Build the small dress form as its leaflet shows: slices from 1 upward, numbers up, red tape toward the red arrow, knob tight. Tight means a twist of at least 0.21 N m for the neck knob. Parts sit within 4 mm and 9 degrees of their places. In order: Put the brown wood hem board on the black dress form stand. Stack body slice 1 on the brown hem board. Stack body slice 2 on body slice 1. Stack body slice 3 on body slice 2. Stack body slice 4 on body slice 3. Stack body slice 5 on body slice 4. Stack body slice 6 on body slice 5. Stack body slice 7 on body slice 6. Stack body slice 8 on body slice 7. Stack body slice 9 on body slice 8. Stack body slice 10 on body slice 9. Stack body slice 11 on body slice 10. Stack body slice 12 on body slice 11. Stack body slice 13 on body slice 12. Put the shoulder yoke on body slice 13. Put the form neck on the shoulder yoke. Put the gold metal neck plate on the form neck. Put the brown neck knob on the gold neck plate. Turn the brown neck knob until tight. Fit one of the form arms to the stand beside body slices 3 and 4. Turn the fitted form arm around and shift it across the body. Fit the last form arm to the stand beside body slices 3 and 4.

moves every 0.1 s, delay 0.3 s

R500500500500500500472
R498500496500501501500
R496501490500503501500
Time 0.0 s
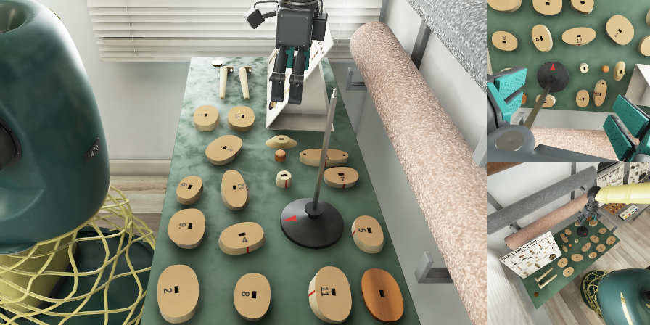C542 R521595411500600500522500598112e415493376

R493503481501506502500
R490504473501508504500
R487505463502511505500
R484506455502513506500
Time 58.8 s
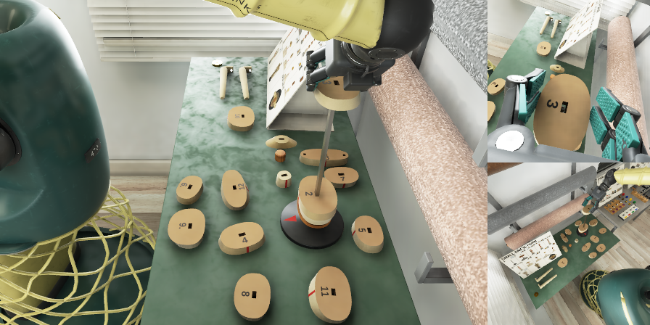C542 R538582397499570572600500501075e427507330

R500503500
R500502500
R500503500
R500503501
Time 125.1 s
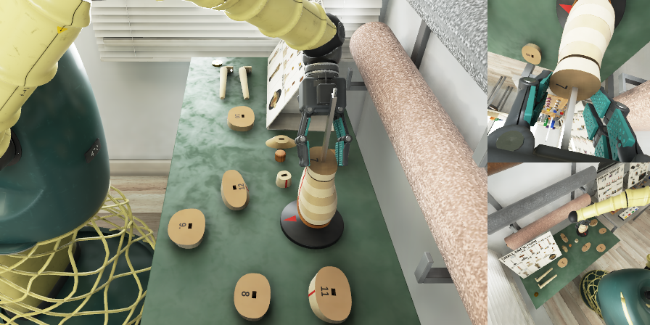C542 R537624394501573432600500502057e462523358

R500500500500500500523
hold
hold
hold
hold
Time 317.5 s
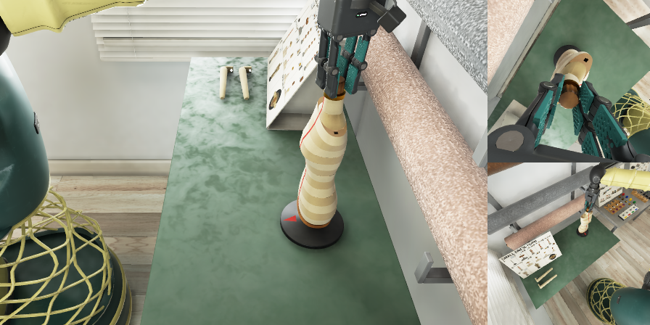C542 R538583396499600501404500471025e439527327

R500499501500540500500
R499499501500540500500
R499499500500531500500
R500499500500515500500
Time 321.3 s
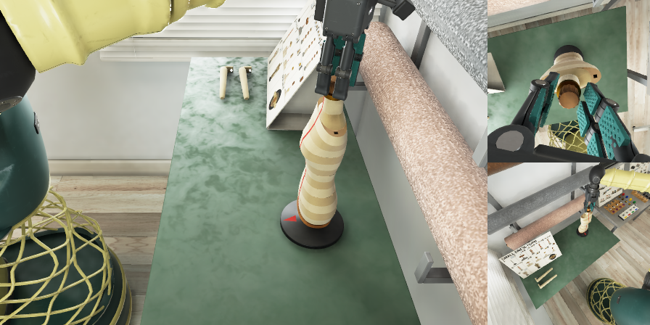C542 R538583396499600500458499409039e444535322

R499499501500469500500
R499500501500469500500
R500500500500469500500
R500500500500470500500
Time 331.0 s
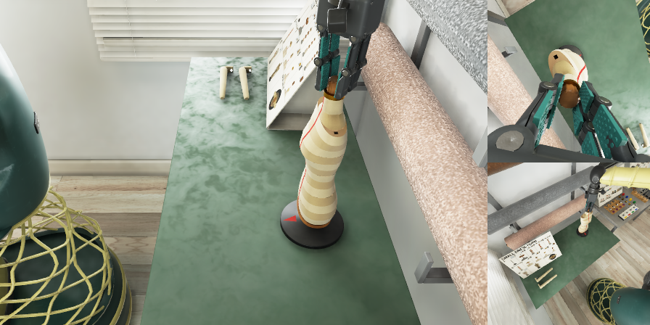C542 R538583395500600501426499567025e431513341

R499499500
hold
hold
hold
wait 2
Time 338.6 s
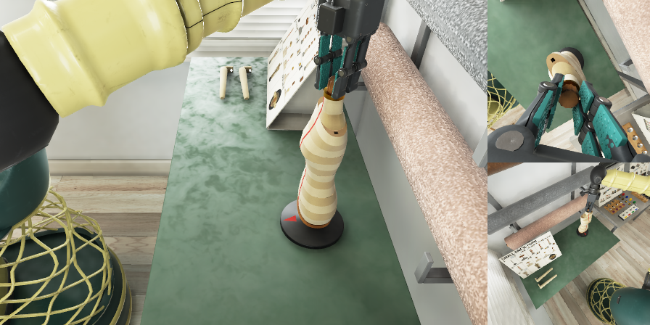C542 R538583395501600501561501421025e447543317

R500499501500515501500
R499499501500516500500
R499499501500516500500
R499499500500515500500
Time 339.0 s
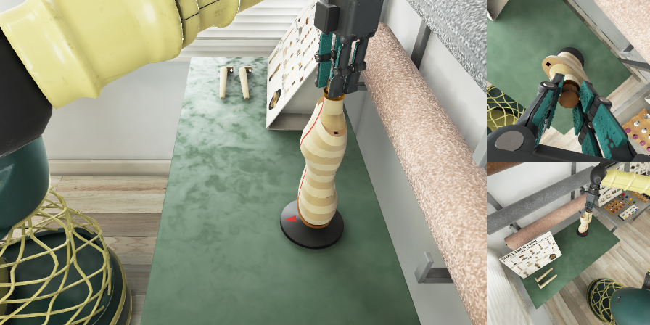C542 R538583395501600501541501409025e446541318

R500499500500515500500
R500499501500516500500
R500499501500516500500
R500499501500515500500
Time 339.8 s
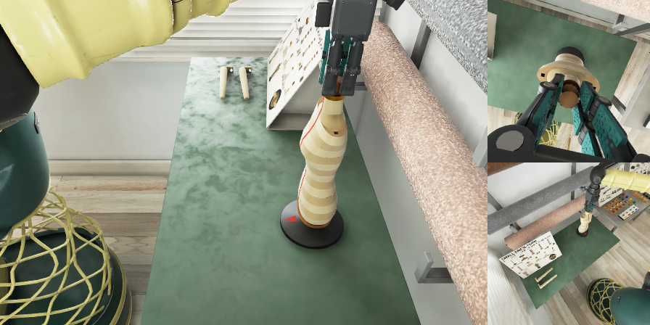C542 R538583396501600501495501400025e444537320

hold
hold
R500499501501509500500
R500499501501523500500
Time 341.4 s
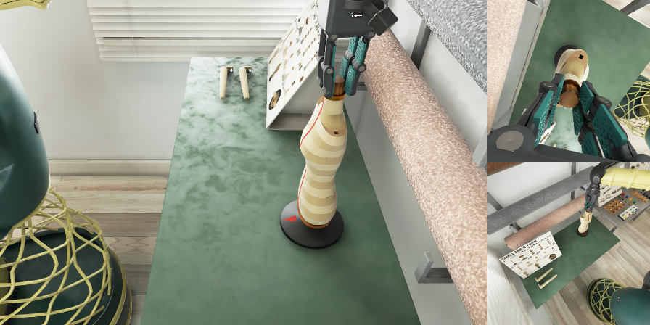C542 R538583396500600501400500491025e436522330

hold
hold
hold
hold
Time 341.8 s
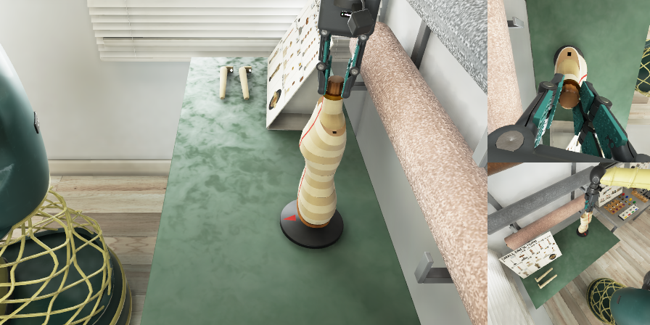C542 R538583396501600501402500520025e434519334

R500500500500500500515
R500500500500500500514
hold
hold
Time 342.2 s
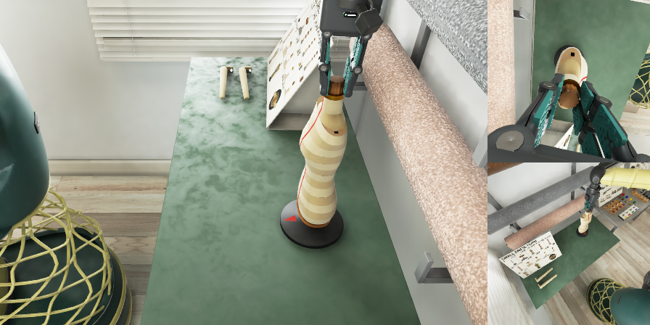C542 R538583396501600501401500513025e434520333

hold
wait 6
R499499501500493500500
R499499501500481500500
R500500500500472499500
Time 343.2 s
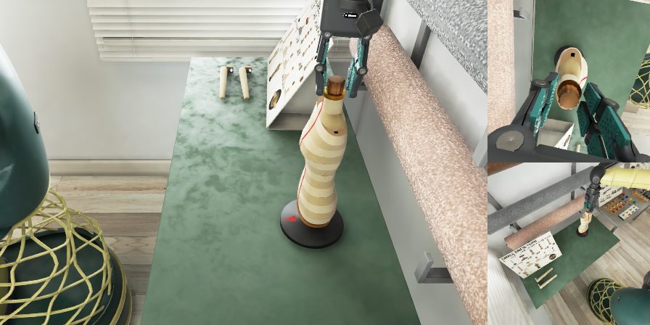C542 R538583396501600501401500513039e435520333

R500500499500469499500
R500500500500469500500
R500499501500469500500
R500500500499469500500
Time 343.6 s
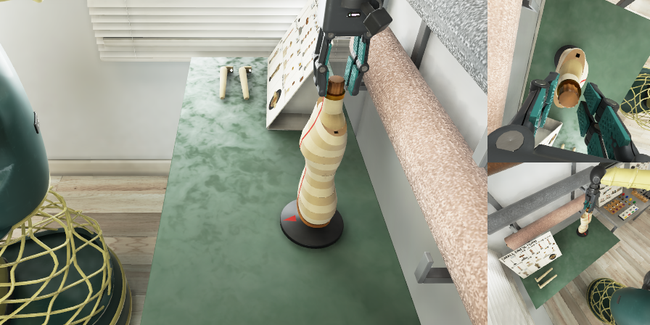C542 R538583396501600501401501488039e436522330

R499500500500469499500
R499500500500470499500
R499499500500477500500
R500500501500488500500
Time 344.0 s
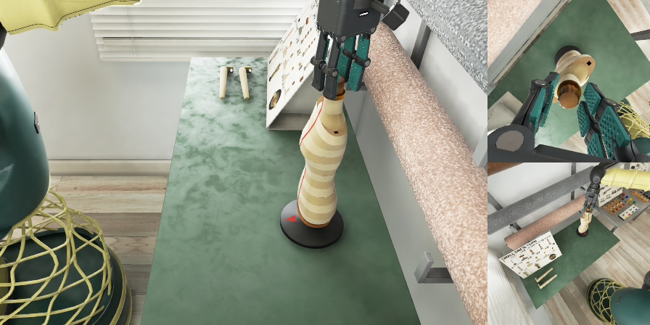C542 R538583396500600501417501445039e439528326

R500500502500497500500
hold
hold
hold
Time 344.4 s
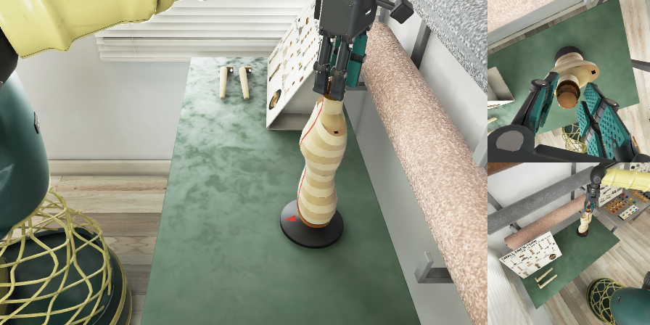C542 R538583395501600501439502421039e441531323

hold
hold
R500499500500500500461
hold
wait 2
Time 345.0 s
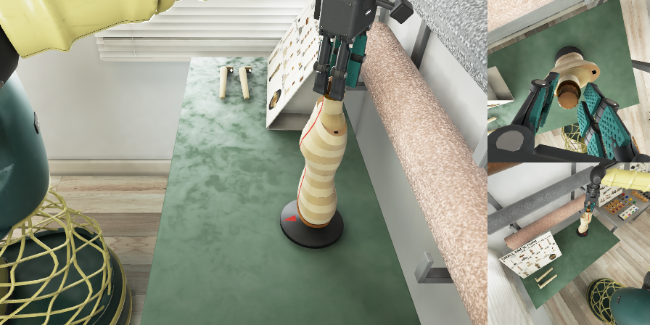C542 R538583396501600501439501421039e441531323

hold
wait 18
R499500500500502500500
R499500501500507500500
R499500501500510500500
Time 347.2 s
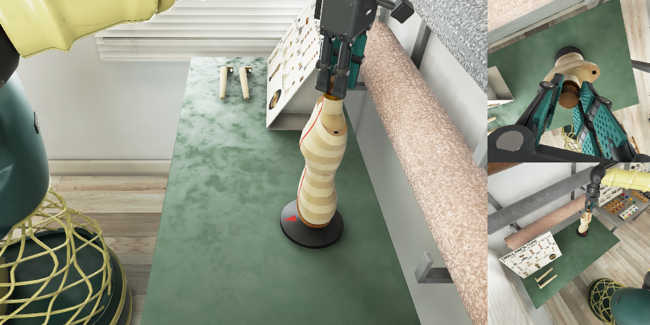C542 R538583396500600501439501421026e441531323

R500500500500511500500
R500500500500512500500
R500500501500512500500
R500499501500510500500
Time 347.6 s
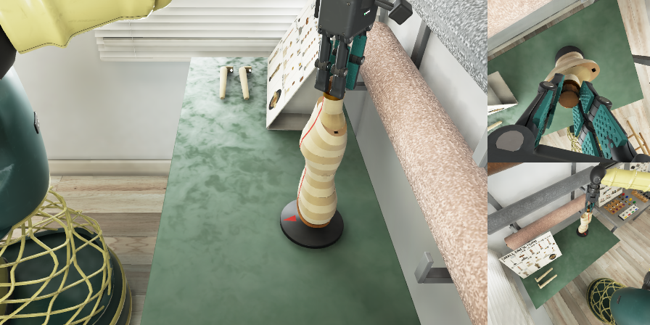C542 R538583396501600502432502427025e441530323

R500500500500496500500
hold
hold
hold
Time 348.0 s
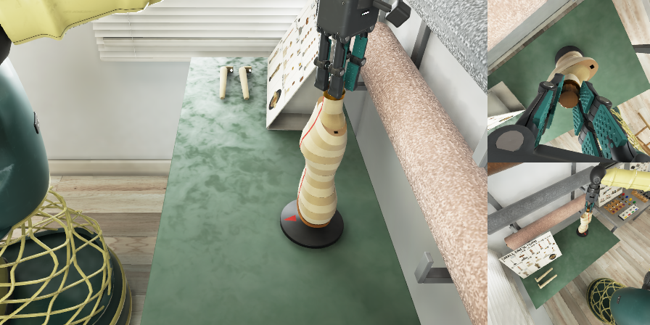C542 R538583396501600501423501436025e440529325

hold
R500500500500500500514
hold
hold
R499499501
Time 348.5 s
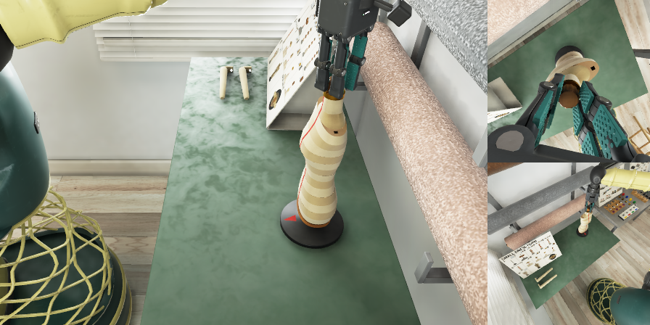C542 R538583396501600502427501431025e440530324

hold
hold
hold
hold
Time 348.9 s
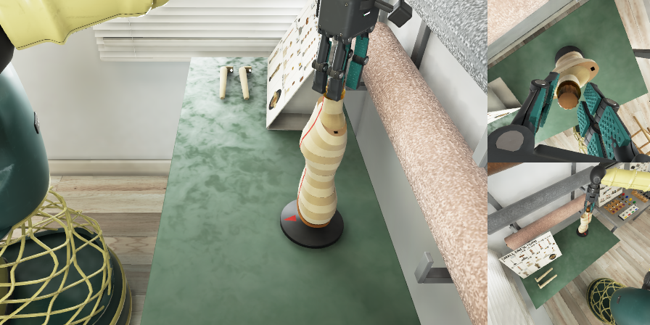C542 R538583396500600502427501431039e440530324

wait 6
R500492501
R500484501
R499474502
R497470506500499500500
R492476521500496500500
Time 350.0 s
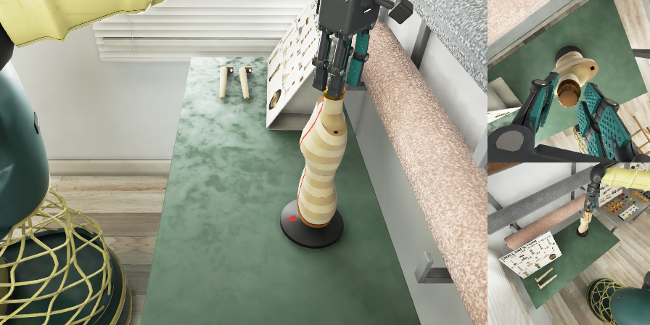C542 R538581396500600502427501431039e440529324

R487487538499491500500
R484498547499486500500
R483505549500482500500
R483509547500481500500
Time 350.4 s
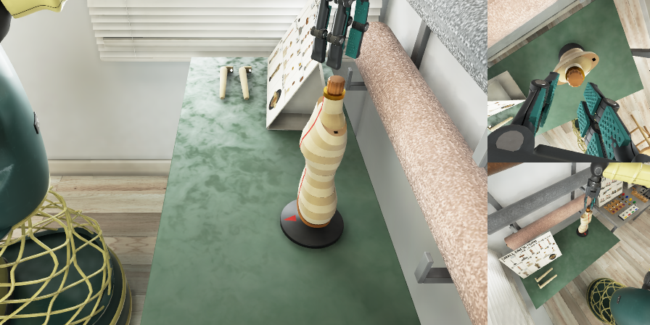C542 R536571402500600502430502428039e439526328

R483509547500481500500
R483509548501480500500
R484509547501480500500
R485510546500480500500
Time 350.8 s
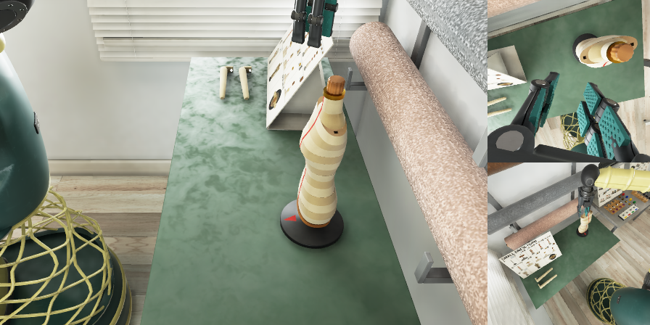C542 R529573422500600501451501413039e442523337

R485511547500480500500
R484511547501481500500
R485512546501481501500
R486514545501480501500
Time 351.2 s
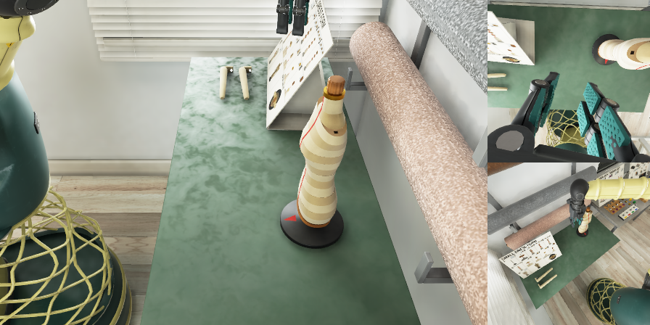C542 R522577442500600500479500402039e446523347

R486516546500480500500
R486518545500480500500
R486519545501481500500
R487521544501481500500
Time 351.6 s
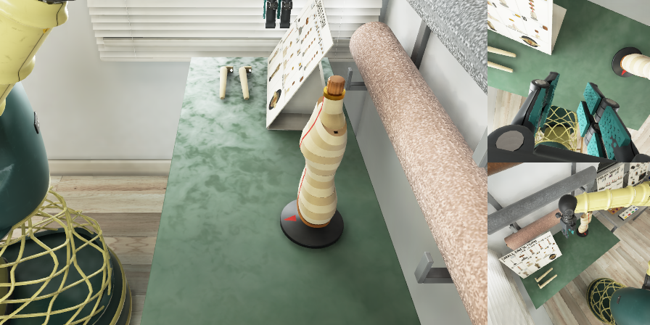C542 R516583462499600501509501400039e452524358

R487523542501481500500
R488526541501480500500
R489528540501480500500
R490530540500480500500
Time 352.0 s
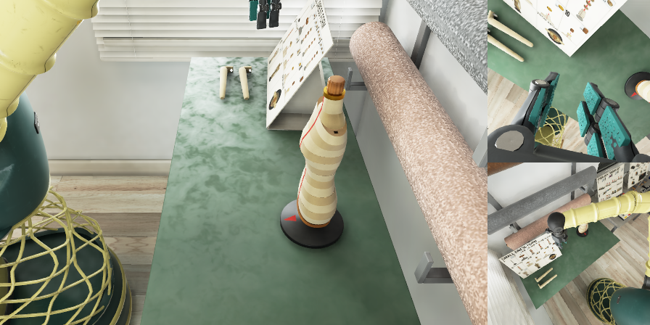C542 R510592482499600500537500407039e458526372

R490532539500481499500
R491534538501481499500
R493536534501481500500
R494538532501480500500
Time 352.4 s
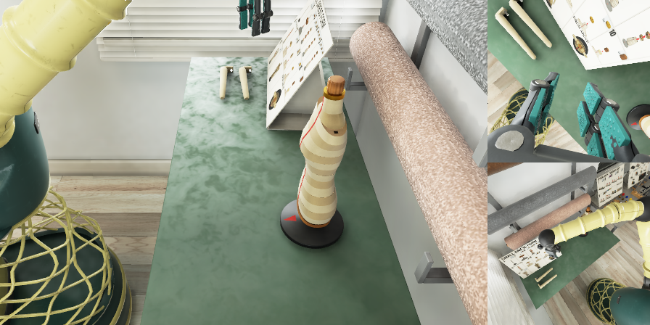C542 R506604499499600500563500422039e464532385

R495540531500480500500
R495540529500481500500
R497542528501481499500
R498543525501480499500
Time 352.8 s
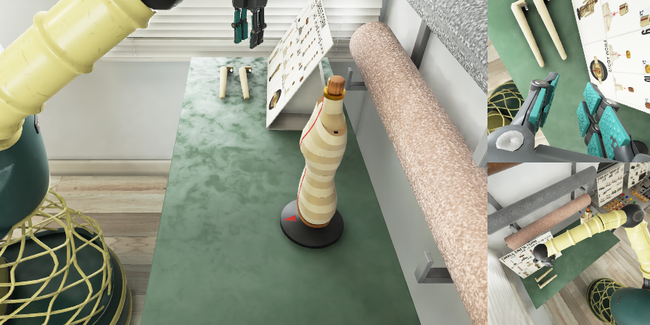C542 R503620514499600500583500444039e470541398

R499544522501480500500
R499541520501481500500
R499537518501481499500
R499529515500482499500
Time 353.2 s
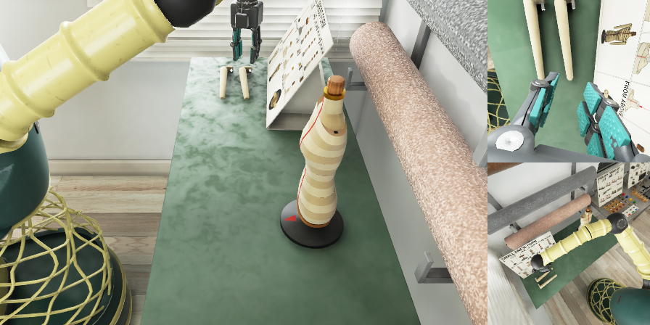C542 R501638526500600500596500471039e475552410

R499523511500484500500
R500515507501488500500
R501508503501492499500
R500502501
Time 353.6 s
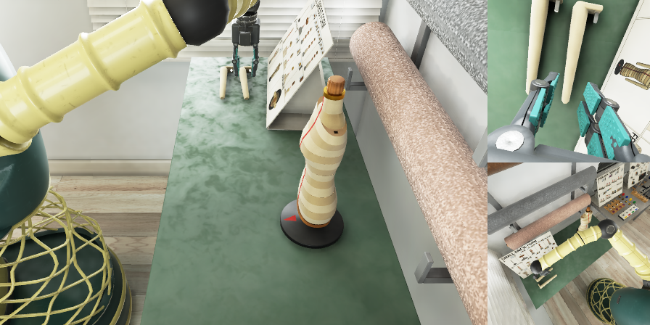C542 R501653533500600500600500498039e479564418

R499501501500499500500
hold
hold
hold
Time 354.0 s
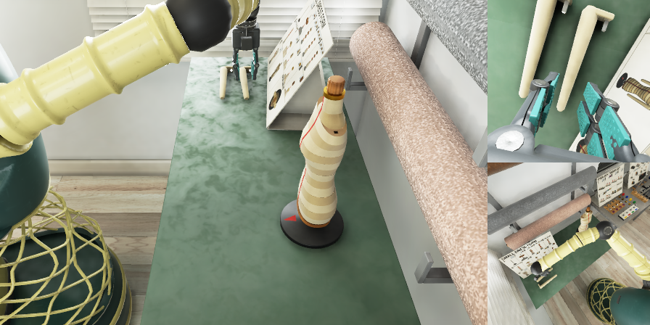C542 R501656534500600500600500508039e480567420

hold
R501500499
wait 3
R500505500
R499512500
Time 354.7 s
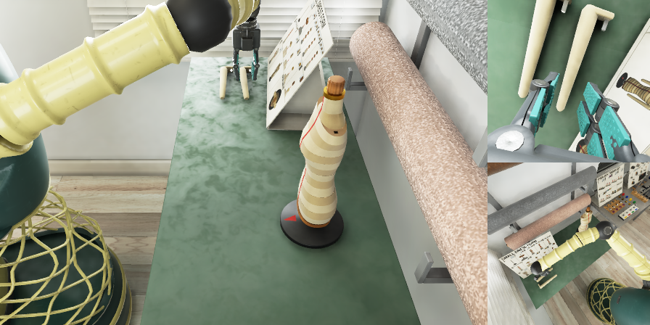C542 R501656534500600500600500508039e480567420

R499520500
R499523500e502508504
R499520500e501506504
R499515500
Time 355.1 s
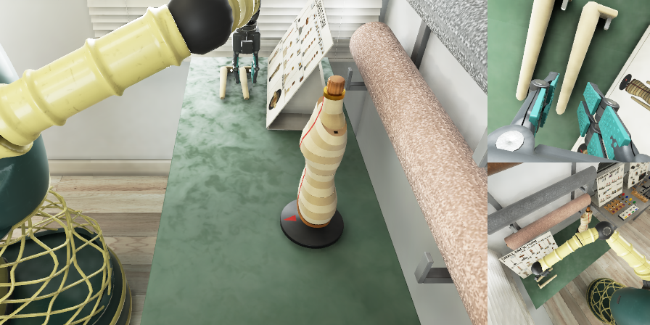C542 R501660534500600500600500508039e481569420

R499510499
R499506500
hold
hold
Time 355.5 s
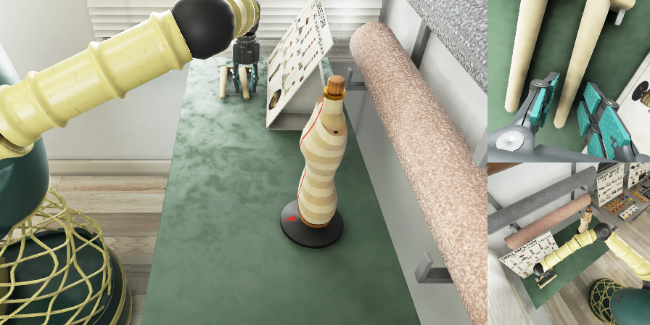C542 R501668534500600500600500508039e481572422

hold
R500500500500500500470
hold
hold
hold
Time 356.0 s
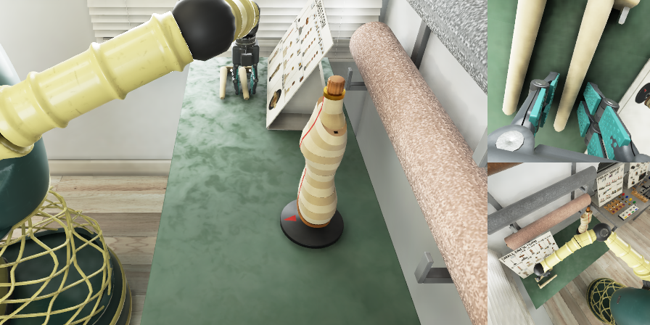C542 R501669534500600500600500508039e482573422

hold
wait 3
R500494500
R500488500
R500481500
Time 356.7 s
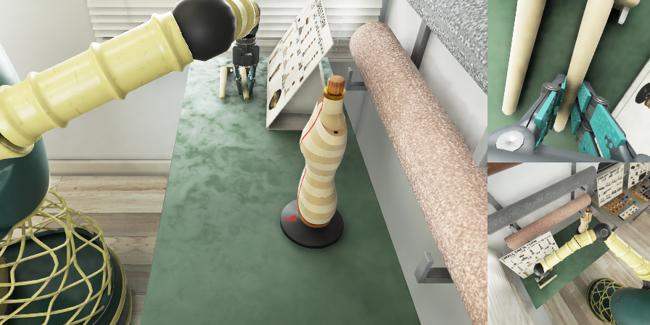C542 R501669534500600500600500508019e482573422

R500476499
R500469496503503500500
R499465492506506500500
R497467484509509501500
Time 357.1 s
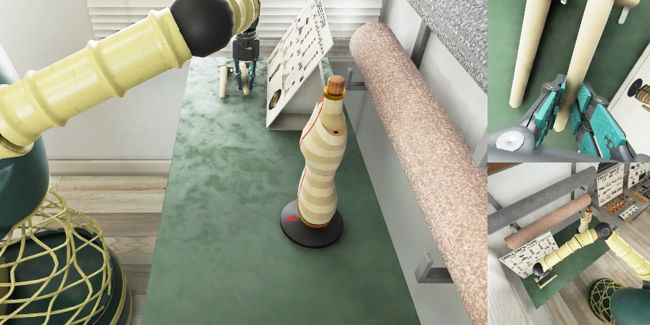C542 R501663534500600500600500508019e481570421

R496472478512512501500
R495477473513514500500
R495480470513514499500
R495484468513514498500
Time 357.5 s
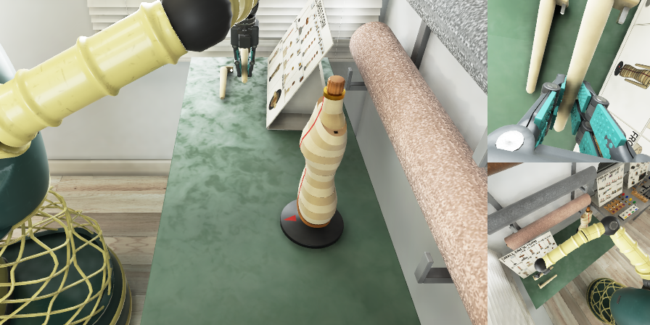C542 R500650529501599510600500498019e480563411

R495486466513514498500
R495485466513514497500
R495485466512514496500
R495485467511513496500
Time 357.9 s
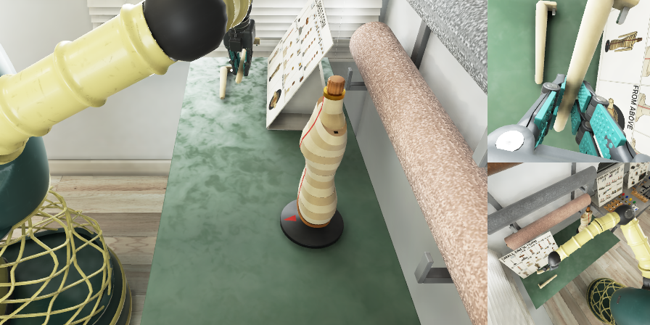C542 R498642516508595529597499476019e479555387

R497486466511513495500
R500487466511514494500
R501487466511514494500
R503488465511514493500
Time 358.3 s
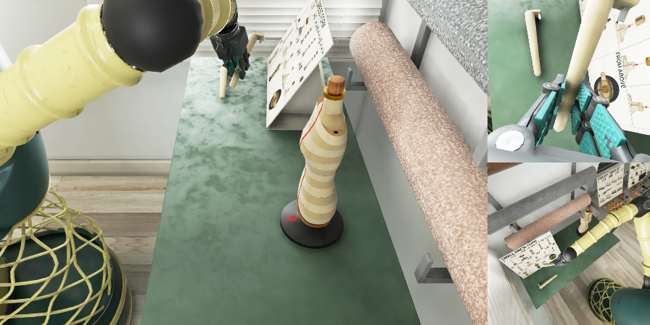C542 R496635502521588543590500457019e473547366

R505489465510514492500
R507490465510514492500
R509491466509514492500
R513491466509514491500
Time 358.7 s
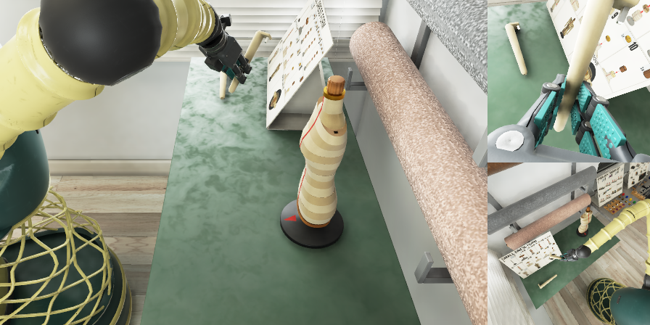C542 R497630486539576551579500439019e464541348

R516492467509515490500
R518494467508515489500
R520495468507514489500
R522496469507514488500
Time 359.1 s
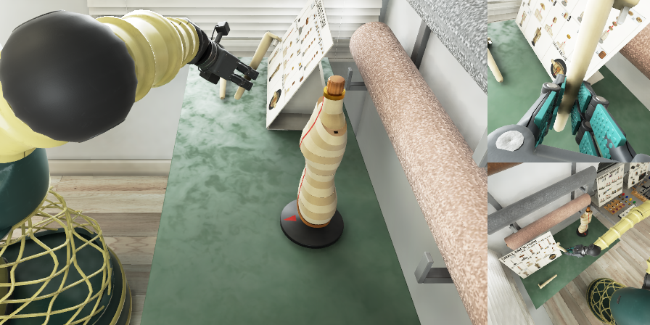C542 R501626471559563551565501424019e460547331

R524497470506515488500
R525498471505515488500
R525499471505515488500
R524500471504515487500
